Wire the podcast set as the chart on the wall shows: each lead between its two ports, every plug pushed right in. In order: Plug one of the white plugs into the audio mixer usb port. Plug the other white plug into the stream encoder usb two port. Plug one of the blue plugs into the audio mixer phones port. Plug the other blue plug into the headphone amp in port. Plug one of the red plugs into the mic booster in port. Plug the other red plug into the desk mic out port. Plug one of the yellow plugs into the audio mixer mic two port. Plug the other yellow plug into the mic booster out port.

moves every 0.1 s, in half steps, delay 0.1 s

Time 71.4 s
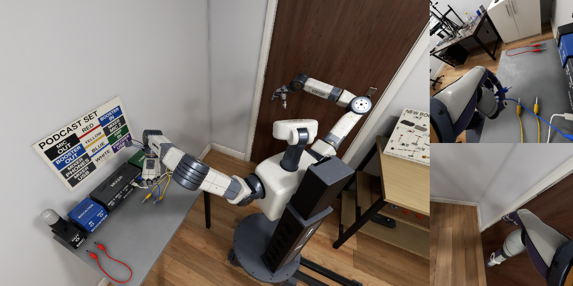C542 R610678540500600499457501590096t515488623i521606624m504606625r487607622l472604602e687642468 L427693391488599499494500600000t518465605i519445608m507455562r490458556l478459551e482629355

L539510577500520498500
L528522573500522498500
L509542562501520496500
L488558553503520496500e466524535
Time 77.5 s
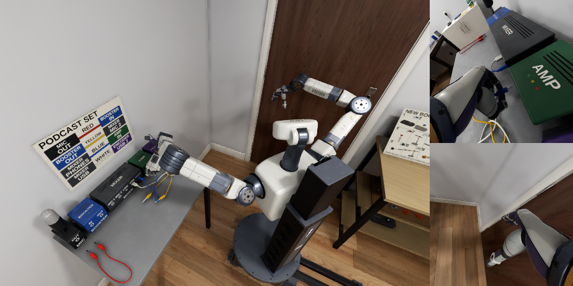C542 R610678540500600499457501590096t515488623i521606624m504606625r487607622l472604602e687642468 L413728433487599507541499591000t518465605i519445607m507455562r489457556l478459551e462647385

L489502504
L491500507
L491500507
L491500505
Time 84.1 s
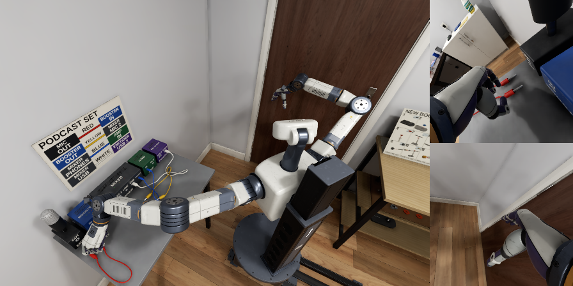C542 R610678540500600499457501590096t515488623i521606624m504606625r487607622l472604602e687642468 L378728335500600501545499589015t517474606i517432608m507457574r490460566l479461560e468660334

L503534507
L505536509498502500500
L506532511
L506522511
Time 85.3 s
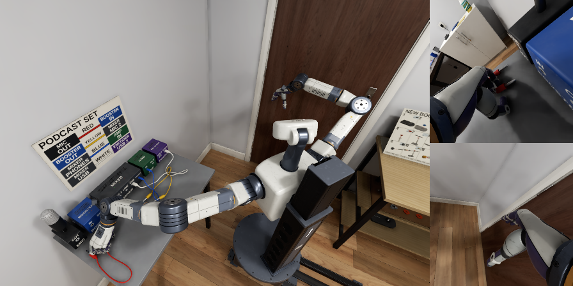C542 R610678540500600499457501590096t515488623i521606624m504606625r487607622l472604602e687642468 L379738339500600500546500589015t517474606i517432607m507457574r490460566l479461560e466662334

Lt500495500i500504501
hold
Li500505500
Lt500498500i501505500
Li501505500
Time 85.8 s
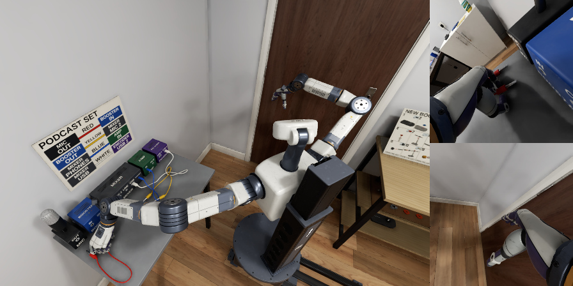C542 R610678540500600499457501590096t515488623i521606624m504606625r487607622l472604602e687642468 L379738339500600500546500589008t517470606i518437608m507457574r490460566l479461560e466662334

Lt500498500i500505500
Lt500497500i500505500
Lt500499500i500500501
Lt501495497i501505497m500500499r500500499l500500499
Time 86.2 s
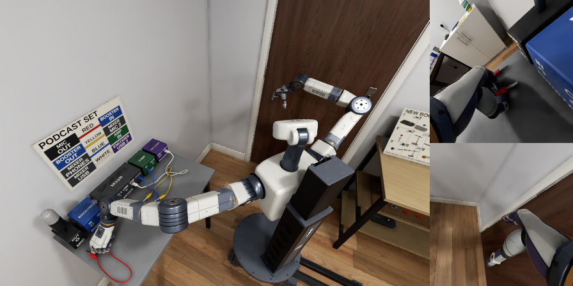C542 R610678540500600499457501590096t515488623i521606624m504606625r487607622l472604602e687642468 L379737339500600500546500589004t517468607i518441608m507457574r490460566l479461560e466662334

Lt502488493i503512493m500500497r500500497l500500497
Lt502483490i503516489
Lt502485492i502515491m500500497r500500497l501500497
Lt502484492i501516490m500500497r500500497
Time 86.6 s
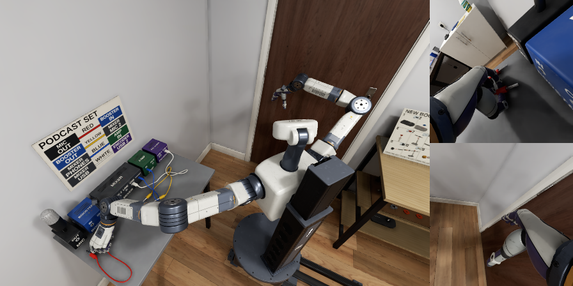C542 R610678540500600499457501590096t515488623i521606624m504606625r487607622l472604602e687642468 L379738339500600500546500589001t517465605i520442606m507457571r490460563l479461557e466662334

Li502516491m500500497l501499498
Lm500500497r500500497l500500498
Lm500500497l500500498
L500494500m500500497r500499497l500500498
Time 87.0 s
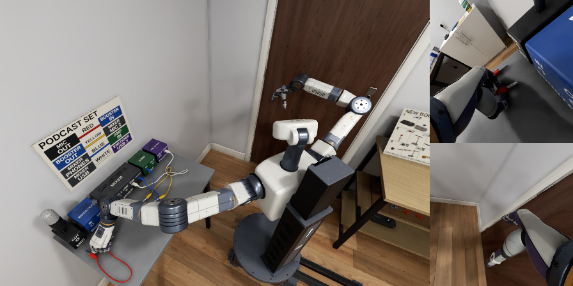C542 R610678540500600499457501590096t515488623i521606624m504606625r487607622l472604602e687642468 L379738339500600500546500589001t518465605i518442607m507457567r490460560l479460554e466662334

L500486500
L502472502500498500500m500499498r500499498l500499498
L503462507500496502500
L505462519500494502500
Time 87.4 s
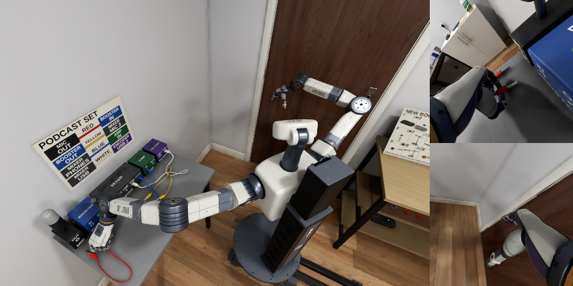C542 R610678540500600499457501590096t515488623i521606624m504606625r487607622l472604602e687642468 L379733339500600500546500589001t518465605i518442607m507456564r490459557l478460552e467661334

L506468531500492500500m500499499r500499499l500499499
L499482534500492498500
L489496533500492498500
L480504525r499498500
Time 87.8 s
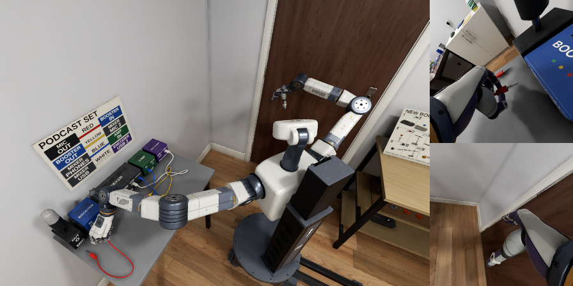C542 R610678540500600499457501590096t515488623i521606624m504606625r487607622l472604602e687642468 L380728345500600500540500591002t518465605i518442607m507455563r490458556l478458551e467659336

L479504517
L484502510
L489500506
L493500503502500502500
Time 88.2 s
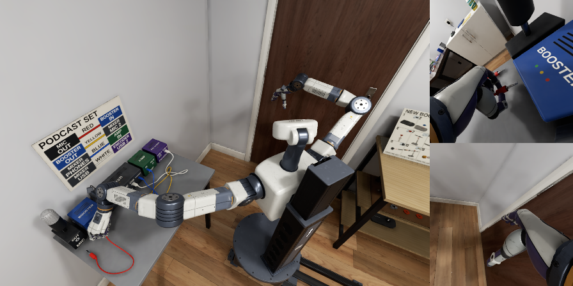C542 R610678540500600499457501590096t515488623i521606624m504606625r487607622l472604602e687642468 L376728349501600500539500592002t518465605i518442607m507455563r490457556l478458551e463663340

hold
hold
hold
L498500502
L496502501500498500500
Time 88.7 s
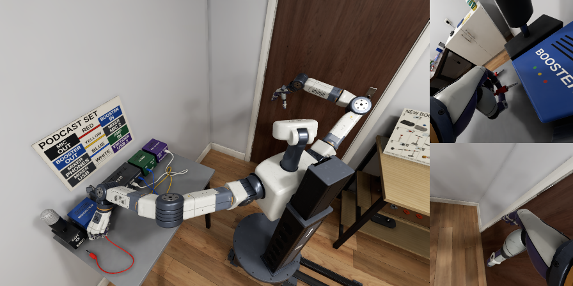C542 R610678540500600499457501590096t515488623i521606624m504606625r487607622l472604602e687642468 L375728349500600500539500592002t518465605i518442607m507455563r490457556l478458551e462664340

L493502503
L489500504500498500500i504517489
L489498506e489516506
L491500505e489516504
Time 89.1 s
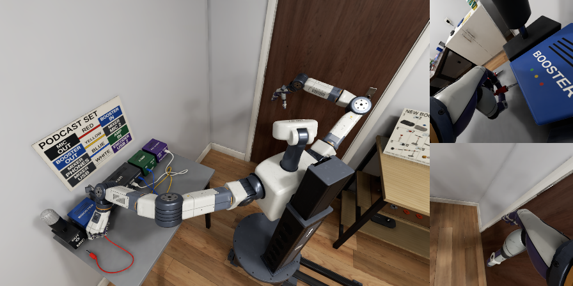C542 R610678540500600499457501590096t515488623i521606624m504606625r487607622l472604602e687642468 L374728350500600500538500592002t518465605i518442607m507455563r490457556l478458551e461665341

L491500505
L492500503
L491498505
L491500505
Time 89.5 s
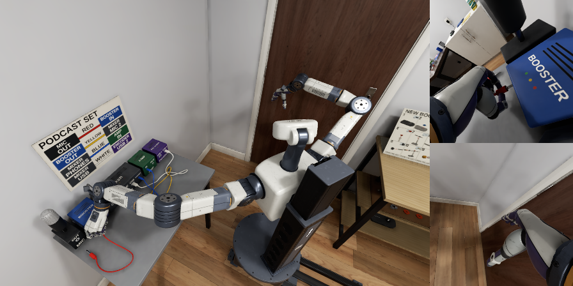C542 R610678540500600499457501590096t515488623i521606624m504606625r487607622l472604602e687642468 L372728351500600500538500592002t517465605i518442607m507455563r490457556l478458551e459669343

L493500503
hold
hold
hold
L491500505
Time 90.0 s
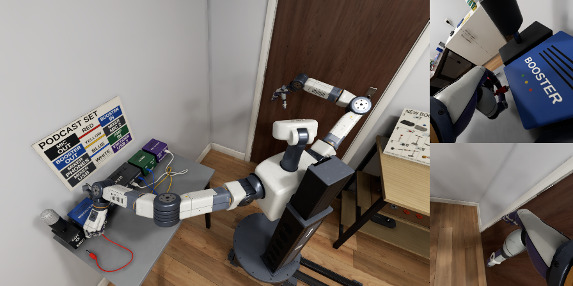C542 R610678540500600499457501590096t515488623i521606624m504606625r487607622l472604602e687642468 L371728351500600500538500592002t517465605i518442607m507455563r490457556l478458551e459669344

L482500510
L478502511
L476502513
L478500511
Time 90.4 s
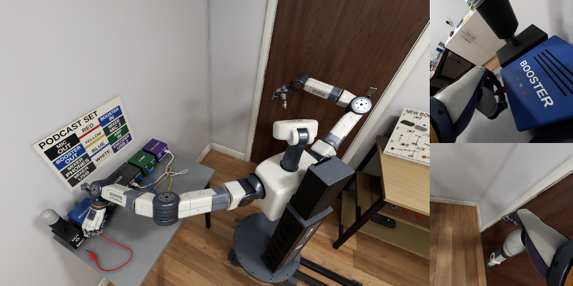C542 R610678540500600499457501590096t515488623i521606624m504606625r487607622l472604602e687642468 L368728353500600500538500593002t517465605i518442607m507455563r490457556l478458551e457672346

L480500511500500500500
L480502511
L482500510
L489500508
